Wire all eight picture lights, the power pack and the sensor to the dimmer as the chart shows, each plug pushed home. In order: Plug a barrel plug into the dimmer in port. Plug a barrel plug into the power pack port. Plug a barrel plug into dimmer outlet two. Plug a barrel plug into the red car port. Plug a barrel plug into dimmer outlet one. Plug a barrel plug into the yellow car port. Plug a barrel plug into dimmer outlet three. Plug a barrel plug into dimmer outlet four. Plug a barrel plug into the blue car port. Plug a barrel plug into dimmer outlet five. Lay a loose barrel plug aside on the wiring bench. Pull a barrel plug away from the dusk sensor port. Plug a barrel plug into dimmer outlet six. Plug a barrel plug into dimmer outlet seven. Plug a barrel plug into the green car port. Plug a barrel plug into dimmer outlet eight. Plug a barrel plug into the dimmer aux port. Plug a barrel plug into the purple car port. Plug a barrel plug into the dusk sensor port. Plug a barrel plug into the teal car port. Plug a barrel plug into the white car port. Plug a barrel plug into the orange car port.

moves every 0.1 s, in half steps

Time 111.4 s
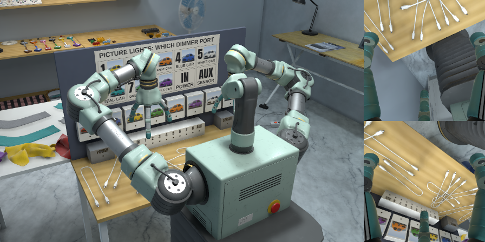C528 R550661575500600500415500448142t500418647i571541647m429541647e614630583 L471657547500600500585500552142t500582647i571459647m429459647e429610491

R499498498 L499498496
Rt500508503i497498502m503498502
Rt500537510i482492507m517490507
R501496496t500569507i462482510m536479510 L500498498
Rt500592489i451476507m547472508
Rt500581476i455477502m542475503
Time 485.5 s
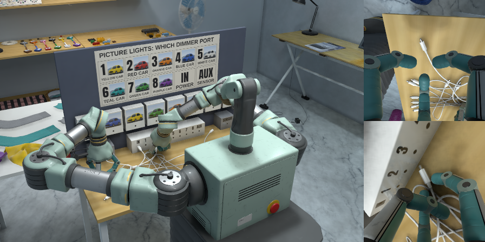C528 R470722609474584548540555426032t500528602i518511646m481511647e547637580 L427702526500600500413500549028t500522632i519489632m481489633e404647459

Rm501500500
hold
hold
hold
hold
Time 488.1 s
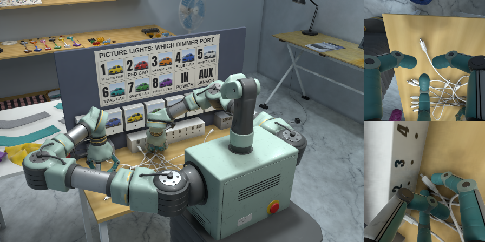C528 R469723612492585552512553416031t500528602i518511646m482511647e537640575 L427702526500600500413500549028t500522632i519489632m481489633e404646459

R504508499
hold
hold
hold
Ri495497501m505498501
hold
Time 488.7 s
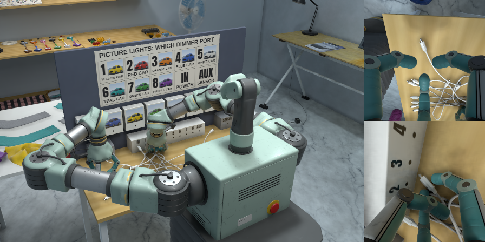C528 R469723612492585552512553416030t500528602i518510647m482510646e537641575 L427702526500600500413500549028t500522632i519489632m481489633e404647459

hold
Ri495497500m505498500
Ri495497500m505498500
Ri495497500m505498500
Ri495497499m505498500
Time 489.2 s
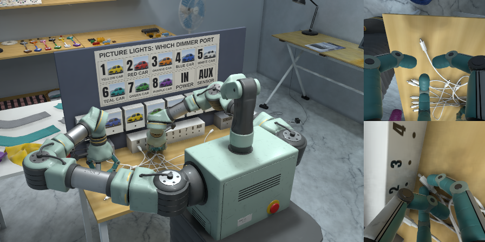C528 R470723612492585552512553416021t500528602i512506648m487506648e537641575 L427702526500600500413500549028t500522632i519489632m481489633e404647459

Ri494497499m506499500
Ri492497498m507500499
Ri491498497m510500497
Ri488498494m513499494
Rt500500498i487499495
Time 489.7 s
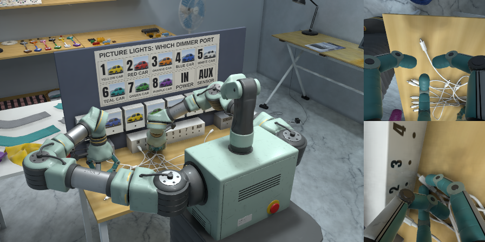C528 R470723612492585552512553416019t500528602i510504649m488505649e537641575 L427702526500600500413500549028t500522632i519489632m481489633e404647459

hold
hold
R511496498500506500500
R521494499500512500500i496500498m508498496
R533494497500520500500i496502498m510497495
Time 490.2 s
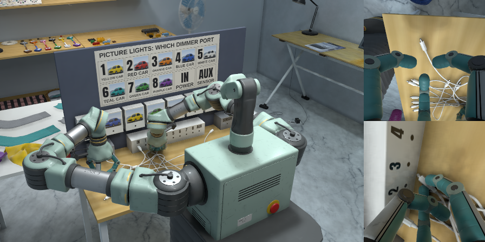C528 R471723612494585553510553416019t500528600i510504649m489505649e537640575 L427702526500600500413500549028t500522632i519489632m481489633e404647459

R542494497500526500500t500500501i496503498m512497494
R546496494500528500500i495503497m512498494
R547498492500528500500t500499498i492501496m513499494
R547498492500528500500t500499498i489498495m513501494
R547500492500526500500
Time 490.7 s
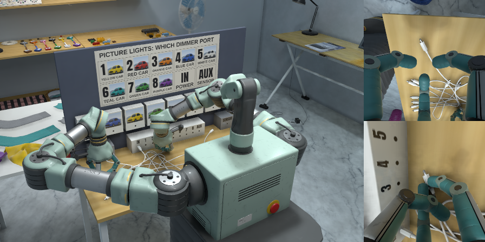C528 R480723611505585553492553416013t500527599i509509648m496500644e540638576 L427702526500600500413500549028t500522632i519489632m481489633e404646459

R548500495500526500500
R546498496500522500500i500495500m494503504
R540498495500518500500
R532502495500514500500
R521500497t500501501
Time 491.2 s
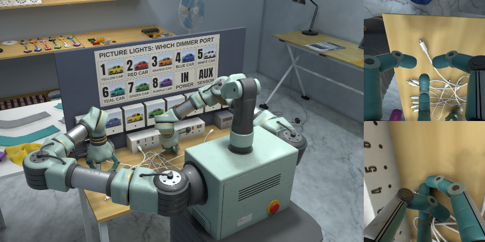C528 R490723610513585552478553418014t500527599i508505648m494503647e543636578 L427702526500600500413500549028t500522632i519489632m481489633e404647459

Rt500501502
R504498499t500501501i499499499
Rt500499498
Rt500499498
R502496499t500499498
R502486499
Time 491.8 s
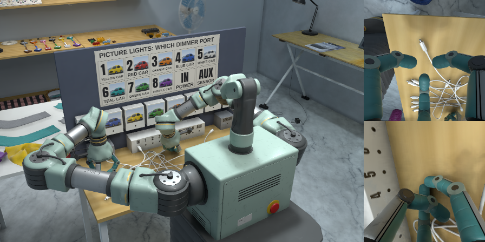C528 R491723610514585551477553418014t500527598i508504647m493504647e543636578 L427702526500600500413500549028t500522632i519489632m481489633e404647459

R500474498
R490468498t500500501
R482472496
R485482494t500501502
Rt500501502
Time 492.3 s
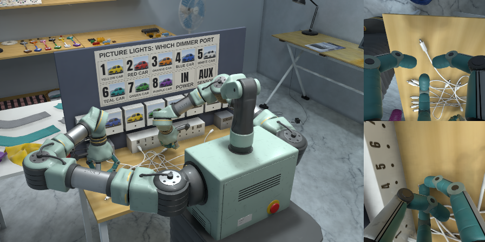C528 R488718609514585551477553418014t500527600i508504647m493504647e542634576 L427702526500600500413500549028t500522632i519489632m481489633e404647459

R500496498
Rt500499498
Rt500499499
Rt500499498i505503500m495503500
hold
hold
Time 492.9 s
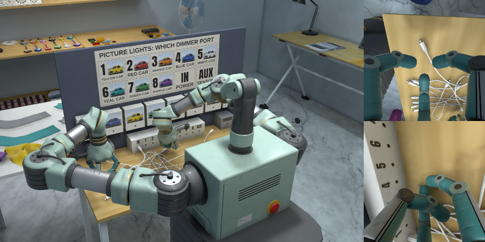C528 R488718609514585551477553418019t500527598i511506647m489506647e542634576 L427702526500600500413500549028t500522632i519489632m481489633e404647459

Ri505503500m495503500
Rt500501501i505503500m495503500
Rt500501502i505503500
Ri504503500m496503500
Rt500501502m497502500
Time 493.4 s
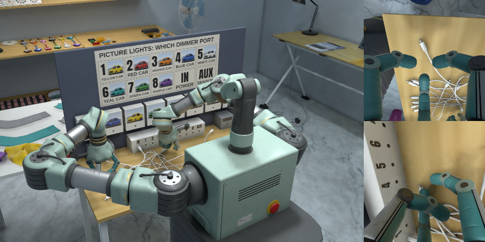C528 R488718609514585551477553418029t500528600i517510647m484510647e542634576 L427702526500600500413500549028t500522632i519489632m481489633e404647459

Rt500500503
Rt500500502
hold
hold
R492498498498498500500
R482496498
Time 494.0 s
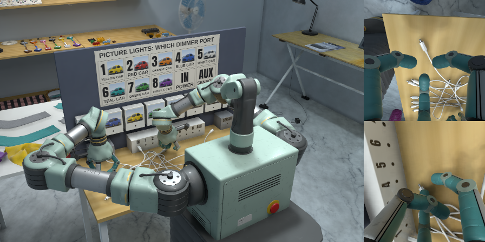C528 R487718609514585551478553418031t500528602i518511647m482511647e541634576 L427702526500600500413500549028t500522632i519489632m481489633e404647459

R468498495496496501500
R461498493496494501500
R457500492495492503500
R459502491
R471512491
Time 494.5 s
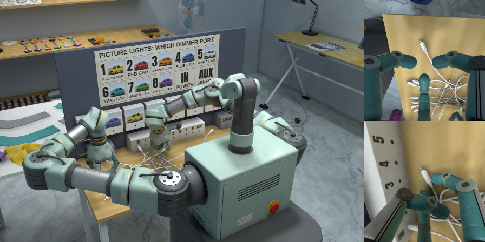C528 R478719608511587549481550416031t500528602i518511647m482511647e536637573 L427702526500600500413500549028t500522632i519489632m481489633e404647459

R483518492500498500500
R495514495
hold
hold
hold
hold
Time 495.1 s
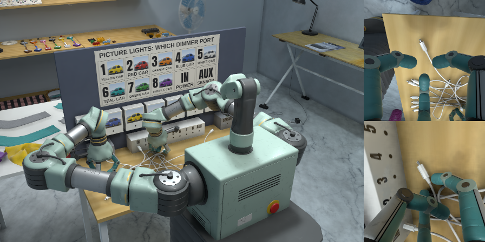C528 R476722607511587549481550416031t500528602i518511647m482511647e533639572 L427702526500600500413500549028t500522632i519489632m481489633e404646459

hold
R504504501
R506508501
R506510501
R504506501
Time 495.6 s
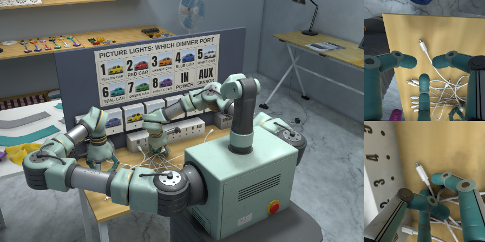C528 R476723607511587549481550416031t500528602i518511647m482511647e533640572 L427702526500600500413500549028t500522632i519489632m481489633e404647459

hold
hold
hold
Ri495497501m505497501
hold
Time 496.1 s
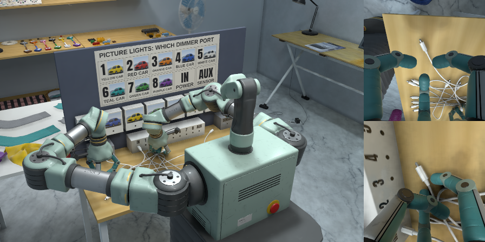C528 R476724607511587549481550416028t500528602i516509647m484509647e533641572 L427702526500600500413500549028t500522632i519489632m481489633e404647459

Ri496498501
Ri498499500
Ri499499500m502499500
hold
Ri499499500
hold
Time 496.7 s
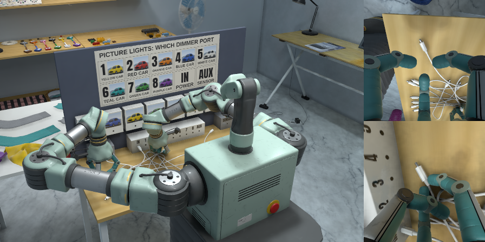C528 R476724607511587549481550416022t500528602i513507647m488507648e533641572 L427702526500600500413500549028t500522632i519489632m481489633e404647459

hold
hold
hold
R508498500500502500500
R514500503500506500500
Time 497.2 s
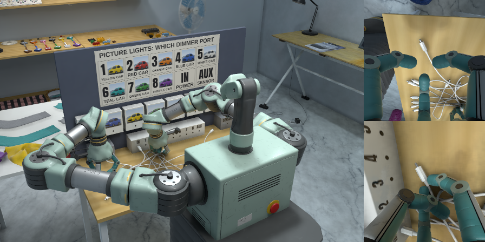C528 R477724608511587549481550416021t500528602i513507647m488506648e533641572 L427702526500600500413500549028t500522632i519489632m481489633e404646459

R521500507500510500500t500500498
R525500508500514500500m501500500
R527500506500516500500
R530500503500514500500
R530500497500514500500i499499500
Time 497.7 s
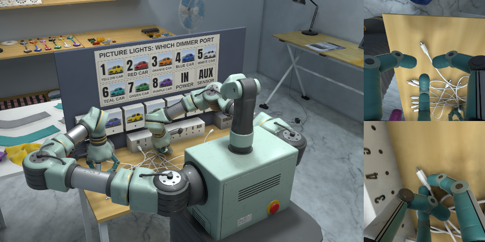C528 R481724609516587548473550418021t500528600i513507647m488505647e535641573 L427702526500600500413500549028t500522632i519489632m481489633e404647459

R530498493500512500500t500500501i498499500
R529498488500512500500
R529498488500512500500t500499498
R524500487500510500500t500499498
R519500488500508500500t500499498i500500501
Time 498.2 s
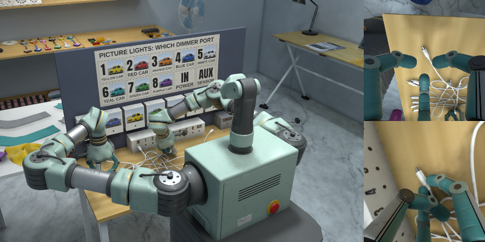C528 R487724607520586546465550421020t500527599i511506647m487505648e538639575 L427702526500600500413500549028t500522632i519489632m481489633e404647459

Ri500501501
Ri501501501
hold
R504500499t500501501i502502501
Rt500501502
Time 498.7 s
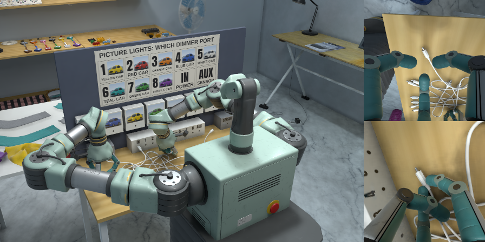C528 R488724606521586546464550422020t500528599i511505648m487505648e538639575 L427702526500600500413500549028t500522632i519489632m481489633e404647459

Ri506503501m495503501
Ri505503500m495503500
Rt500499498
Ri504503499m496503499
Ri504503499m496504499
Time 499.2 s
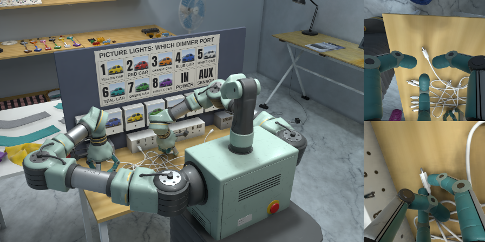C528 R489724606521586546464550422024t500527599i514507646m484506646e538639575 L427702526500600500413500549028t500522632i519489632m481489633e404647459

Ri505504500m495505500
Ri507506502m492507503
hold
Rt500501501i502501502m500500502
Ri500500502m502499502
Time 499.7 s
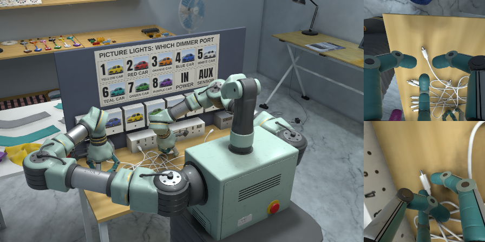C528 R488724606521586546464550422030t500527599i518509646m481508647e538639575 L427702526500600500413500549028t500522632i519489632m481489633e404647459

Rt500501502i498499501m504498501
Rt500501502i497500501m503499501
Rt500500503i498502502m501502502
Ri500505502m498504502
Ri503508503m495507502
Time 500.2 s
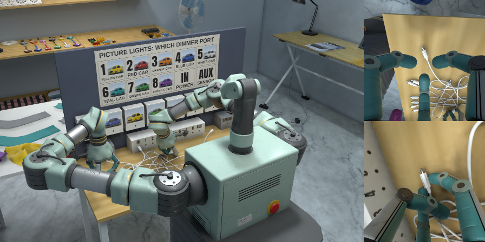C528 R488724606521586546464550422026t500528603i516507648m484506648e538639575 L427702526500600500413500549028t500522632i519489632m481489633e404647459

hold
hold
hold
R503482497498496500500i505502500m497501500
R505458495500492502500i505501499m495501499
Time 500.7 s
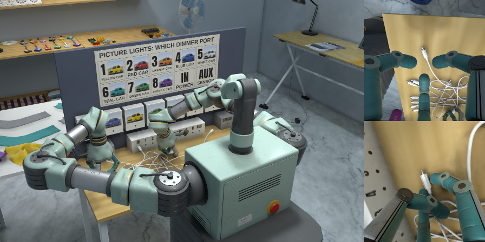C528 R488722606521587545465550421031t500528603i517510648m481509649e538638575 L427702526500600500413500549028t500522632i519489632m481489633e404647459

R512428493501484502500i506501499
R523408491503478505500i502501499m499501499
R540406487506474508500m501502500e569416512
R557414486511470515500i499501500m502502500
R569426485514470520500
